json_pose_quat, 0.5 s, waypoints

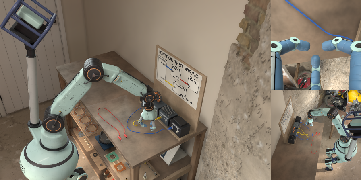R 473 -224 90, 6 -3 -100, 79 -61 7, 26, tips 0 -21 133, 18 10 133, -18 10 132. Base. Camera -294 -1181 1258, 46 67 -59, 83 -56 1
{"arm": {"position": [0.473, -0.224, 0.090], "rotation": [0.029, 0.898, 0.439, 0.019], "gripper": 0.026, "thumb": [0.000, -0.021, 0.133], "index": [0.018, 0.010, 0.133], "middle": [-0.018, 0.010, 0.132]}, "base": [0.000, 0.000, 0.000]}

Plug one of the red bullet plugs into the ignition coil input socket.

{"arm": {"position": [0.379, -0.160, 0.082], "rotation": [0.007, 0.988, 0.151, -0.013], "gripper": 0.025, "index": [0.018, 0.010, 0.132]}}
